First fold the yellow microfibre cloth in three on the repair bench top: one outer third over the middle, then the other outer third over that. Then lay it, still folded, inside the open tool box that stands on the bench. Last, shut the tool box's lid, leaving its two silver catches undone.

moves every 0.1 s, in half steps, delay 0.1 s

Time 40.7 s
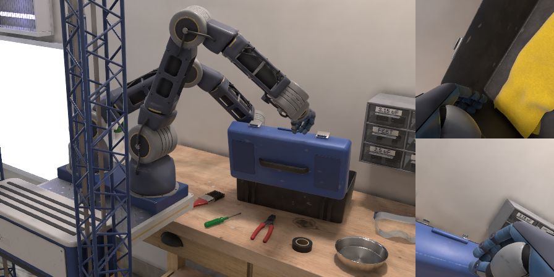C519 R567610590494589544573474564004t512531605i518548605m503547605r490548602e486532564 L542674659474596485460475412075t513505604i518417605m503417605r490416602e479573626

L499448493496498495500
L498430489492498494500
L494414490491496492500r499500500
R496500498 L488410495489496491500r502499500
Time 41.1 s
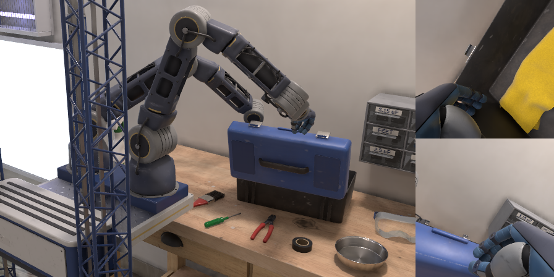C519 R567610590494589544573474564004t512531605i518548605m503547605r490548602e486532564 L542663658478596480460473412075t513505604i518417605m503417605r487417603e475566627

R492506494504496499500 L474414507489496494500
R487512488509492495500 L457426524490496495500
R477524480515486490500 L441438539493496495500
R472534477521482487500 L427446550495496497500
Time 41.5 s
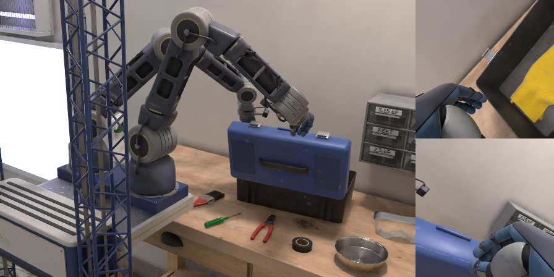C519 R565612589494588548569469565004t512531605i518548605m503547605r490548602e487533562 L535646660484595473461469413075t513505604i518417605m503417605r489416603e464554630

R473544481519484489500 L421452556493496498500
R478550490513490491500 L422454557493496498500
R486546505506494495500 L430458551496496498500
R495534515 L441464541496496498500
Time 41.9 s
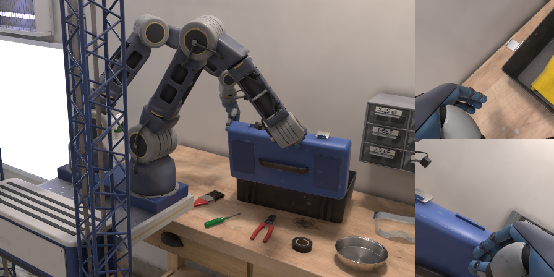C519 R560622586495582558560456567004t512531605i518548605m503547605r490548602e493538554 L520636672487594469463466413075t513505604i518417605m503417605r489416603e451544635

R504514526 L457474530
R512494532 L470482521497498500500
R516480537496502498500 L484490509
R517474544492500497500m500502501
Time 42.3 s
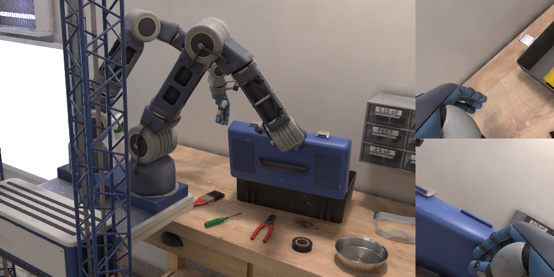C519 R562624591495582558559456568003t512531605i518548605m504546604r490548602e497539553 L512631678488593466465464414075t513505604i518417605m503417605r489416603e443540638

R521472551489500496500
R526468560489500496500m500503501
R528470569488500495500
R531474572486500493500m500503501
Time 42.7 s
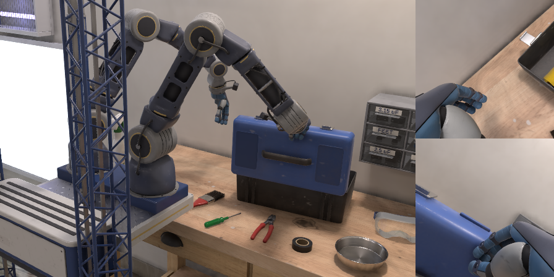C519 R568618604497586551558460571003t512531605i518548605m504547605r490548602e495537560 L511631678488593466465464414075t513505604i518417605m503417605r489416603e443540638

R530480574488498495500
R532488576488498495500
R535498576488498495500
R533504575488498495500m499500500
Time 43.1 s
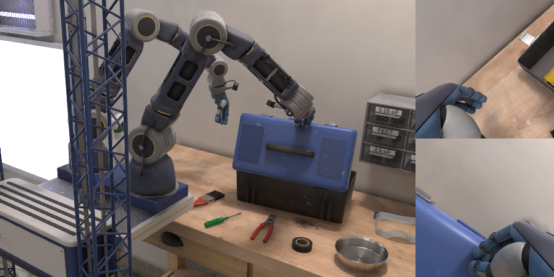C519 R574615618500590543556465575004t512531605i518548605m504548605r490548602e497536567 L512631678488593466465464414075t513505604i518417605m503417605r489416603e443540638

R533510575489496496500m500499500
R532518573489496496500
R531526572489496496500
R529532570490496498500
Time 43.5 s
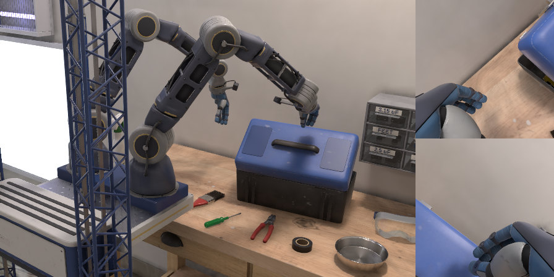C519 R583619636501594534553471580004t512531605i518548605m503548606r490548602e504540574 L512631678488593466465464414075t513505604i518417605m503417605r489416603e443540638

R528538566492496497500
R527546561492496497500
R525552556492494499500
R523554551492494499500
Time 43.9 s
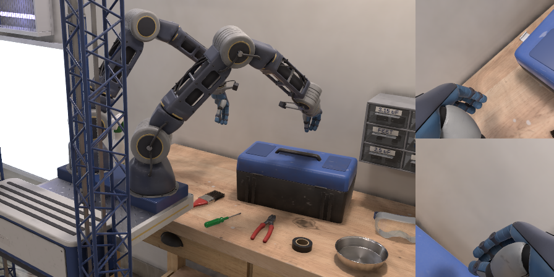C519 R589628650501596527550476583004t512531605i518548605m504548606r490548602e515547582 L512631678488593466465464414075t513505604i518417605m503417605r489416603e442540638

R520554544493494498500
R514552538493494498500
R511548528
R508542522497496500500
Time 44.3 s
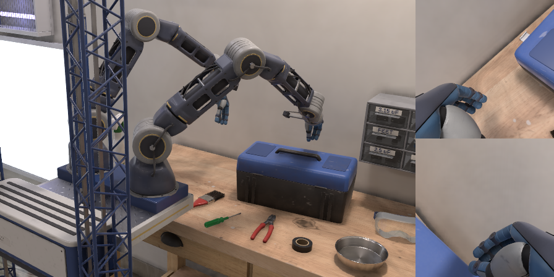C519 R593639658500597522546480587004t512531605i518548605m504548606r490548602e523556590 L512631678488593466465464414075t513505604i518417605m503417605r489416603e442540638

R508536515497496500500
R505530512497496500500
R502524509
R501514504
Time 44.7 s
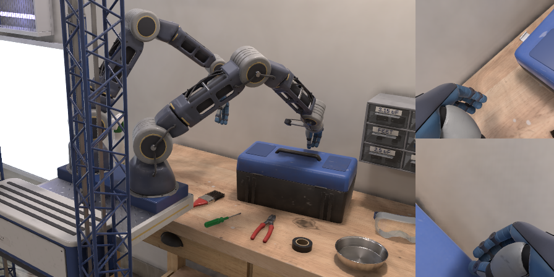C519 R595648662499598520543482588004t512531605i518548605m504548606r490548602e528563593 L512631678488593466465464414075t513505604i518417605m503417605r489416603e442540638

R497498497500500500500
R494478490t500494500i500506501m500506500r500506500
R487450479t500482500i500518501m500515500r500516500
R485428471i500517500r500515500
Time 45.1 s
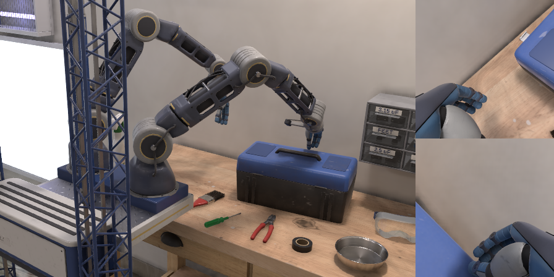C519 R595648662499598520543482589006t512530605i518549605m503549606r490549602e528563593 L512631678488593466465464414075t513505604i518417605m503417605r489416603e442540638

R483416465m500513500
R481416463r500506500
R483432472
R489454481
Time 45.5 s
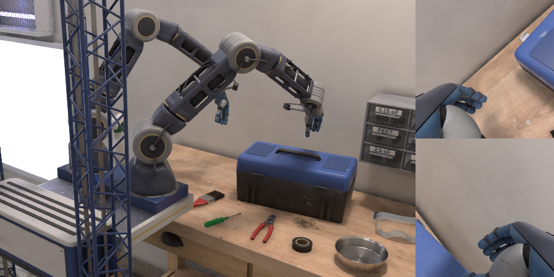C519 R592632655499598520543482588038t512514605i518565605m503565606r490564602e520553590 L511631678488593466465464414075t513505604i518417605m503417605r489416603e442540638

R494476490
hold
hold
hold
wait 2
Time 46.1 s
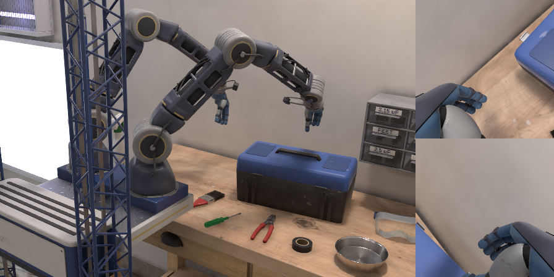C519 R591626653499598520543482588040t512513605i518565605m503566606r490566602e516549589 L512631678488593466465464414075t513505604i518417605m503417605r489416603e443540638

R496496498 L497498497
hold
hold
R499498498
hold
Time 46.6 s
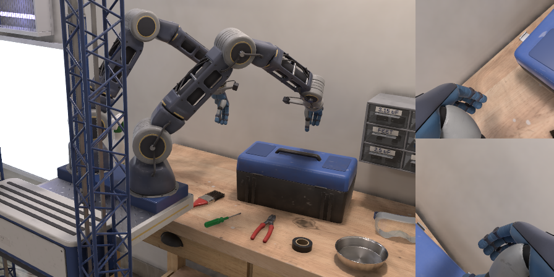C519 R590626653499598520543482588040t512513605i518565605m503566606r490566602e516549588 L511631678488593466465464414075t513505604i518417605m503417605r489416603e442540638

hold
hold
hold
hold
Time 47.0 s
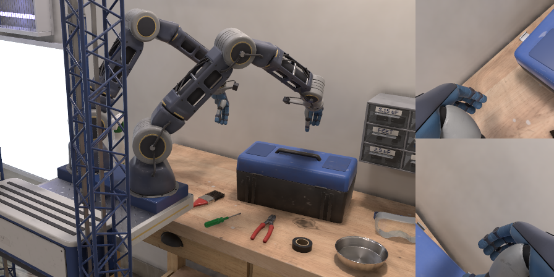C519 R591626653499598520543482589040t512513605i518565605m503566606r490566602e516549588 L511631678488593466465464414075t513505604i518417605m503417605r489416603e442540638

hold
hold
hold
hold
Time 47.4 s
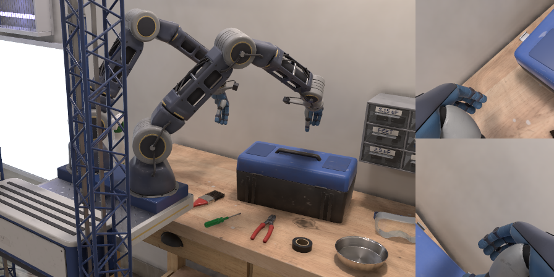C519 R591626653499598520543482588040t512513605i518565605m503566606r490566602e516549588 L511631678488593466465464414075t513505604i518417605m503417605r489416603e442540638

done
